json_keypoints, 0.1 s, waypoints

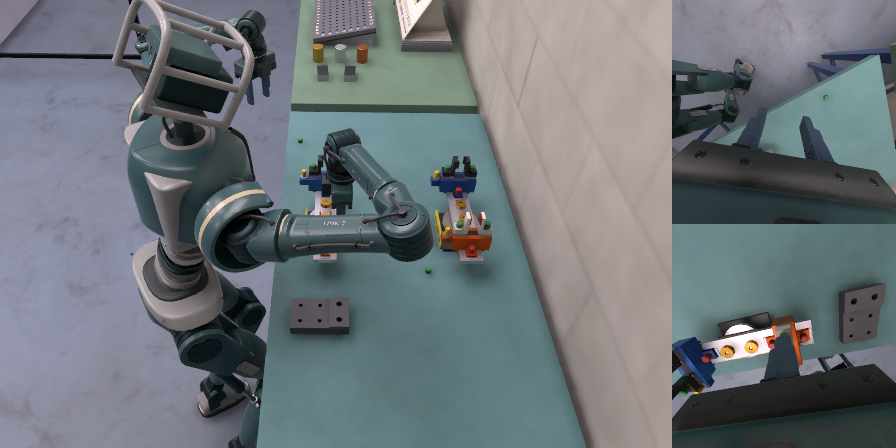R 318 -142 168, 0 0 -100, -52 -86 0, 0. L 337 335 230, 1 -1 -100, 96 27 0, 47. Base. Camera -212 -964 1110, 38 60 -70, 85 -52 2
{"right": {"points": [318.3, -142.2, 287.7, 323.4, -133.4, 167.7, 313.1, -150.6, 167.7]}, "left": {"points": [336.8, 335.5, 350.1, 369.6, 343.7, 230.2, 305.3, 325.5, 230.0]}, "base": [0.0, 0.0, 0.000]}

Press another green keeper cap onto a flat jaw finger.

{"right": {"points": [318.3, -142.2, 277.7, 323.5, -133.4, 157.7, 313.1, -150.6, 157.7]}, "left": {"points": [336.5, 335.5, 349.8, 369.4, 343.6, 229.9, 305.0, 325.8, 229.7]}, "base": [0.0, -0.6, 0.001]}
